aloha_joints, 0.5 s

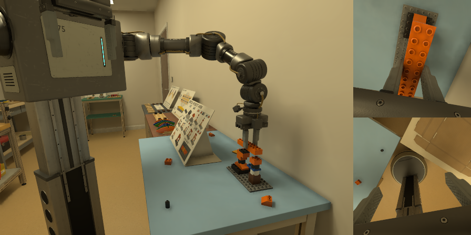R joints 142 21 -109 131 -58 37 -158, 364 -133 486, 0 0 -100, 0 -100 0, 110. L joints 92 33 -125 72 -58 11 -94, 595 369 151, 0 0 -100, 71 70 0, 31. Torso joints 922. Camera 739 -378 439, -53 81 -23, 84 54 -3
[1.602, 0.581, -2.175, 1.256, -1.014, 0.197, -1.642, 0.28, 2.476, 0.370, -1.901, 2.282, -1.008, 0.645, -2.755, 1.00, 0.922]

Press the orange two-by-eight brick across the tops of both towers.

[1.553, 0.572, -2.160, 1.218, -0.997, 0.179, -1.661, 0.18, 2.473, 0.369, -1.901, 2.285, -1.006, 0.640, -2.752, 1.00, 0.924]
